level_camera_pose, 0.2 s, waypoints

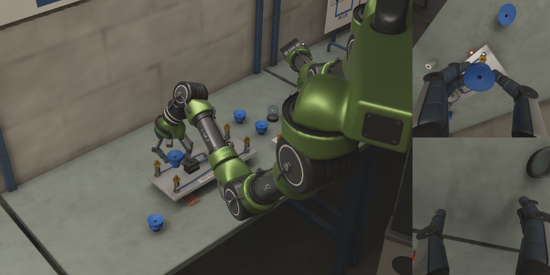R 356 1242 1830, 0 100 0, -89 0 46, 126, tips 0 -75 146, 12 74 147, -12 74 147. L -115 1100 1365, 6 100 0, -100 6 6, 33, tips 0 25 144, 12 -25 146, -12 -26 146. Base. Camera 1284, -1 60 80, 100 2 0
R589810708500600500411500546126t500500500i500500500m500500500 L471775591506600500400506506033t500500500i500500500m500500500 B500500500

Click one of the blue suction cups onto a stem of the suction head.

L471780592506600500400506506019t500475490i500522493m500523492
